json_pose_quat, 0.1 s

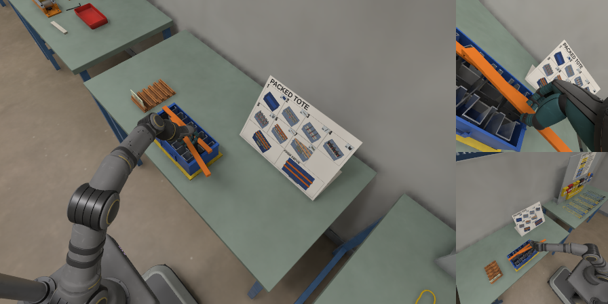R 580 236 163, 0 -3 -100, 98 -19 1, 14, tips 13 25 104, 17 52 105, 4 52 105. Base. Camera 287 -280 1031, 36 38 -85, 73 -69 0
{"arm": {"position": [0.580, 0.236, 0.163], "rotation": [0.014, 0.771, 0.637, -0.009], "gripper": 0.014, "thumb": [0.013, 0.025, 0.104], "index": [0.017, 0.052, 0.105], "middle": [0.004, 0.052, 0.105]}, "base": [0.000, 0.000, 0.000]}

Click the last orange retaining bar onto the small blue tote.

{"arm": {"position": [0.585, 0.284, 0.159], "rotation": [0.019, 0.742, 0.670, -0.004], "gripper": 0.000, "thumb": [0.015, 0.046, 0.096], "index": [0.017, 0.040, 0.100], "middle": [0.004, 0.044, 0.101]}}
